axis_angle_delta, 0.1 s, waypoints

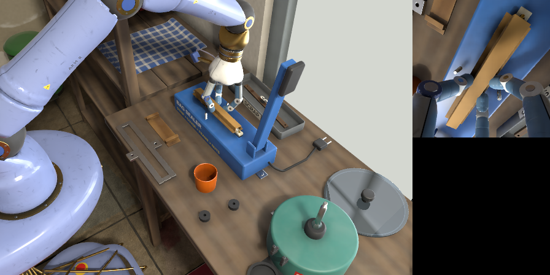R 571 -2 886, -19 0 -98, 98 -1 -19, 23, tips 0 -21 147, 16 11 145, -15 11 145. Base. Camera 112 -604 1562, 39 56 -73, 82 -57 0

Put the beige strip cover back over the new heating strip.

position: -0.2 0.1 -0.8; rotation: 0.00 -1.00 0.00 6.4; gripper: 0.9; thumb: 0.0 0.6 -0.2; index: -0.1 -0.3 -0.1; middle: 0.2 -0.3 -0.2
base: 0.0 0.0 0.0
